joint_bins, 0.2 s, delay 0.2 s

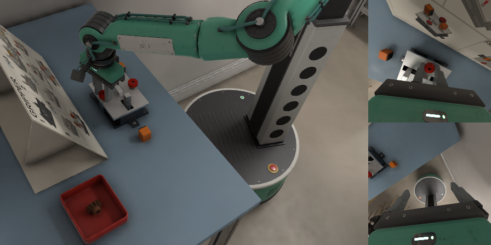R joints 19 7 -33 104 18 -115 38, 495 -80 217, 0 0 -100, 0 -100 0, 110. L joints 46 29 -70 65 56 -72 -107, 632 238 75, 0 0 -100, 61 -79 0, 27. Torso joints 945. Base. Camera 692 951 889, -24 -57 -79, -96 24 12

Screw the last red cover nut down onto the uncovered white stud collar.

128 128 128 128 128 128 128 255 128 128 127 128 127 128 121 97 128 128 128 128
